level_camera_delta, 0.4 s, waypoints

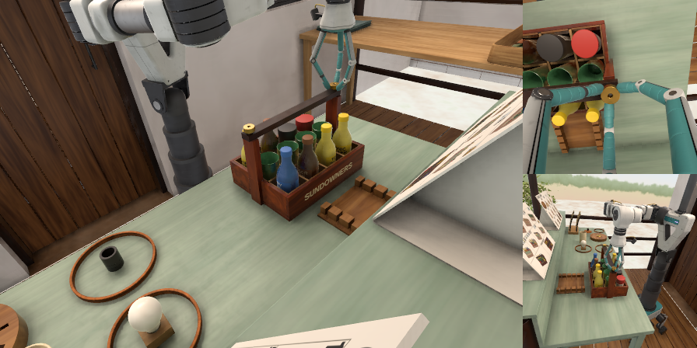R 171 336 834, 0 100 -1, 100 0 8, 21, tips 0 -16 199, 16 8 199, -15 7 200. Base. Camera 566, -6 60 80, 100 9 0

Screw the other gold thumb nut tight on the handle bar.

R501499500500613499485t500517494i478490491m520489491 B500500500
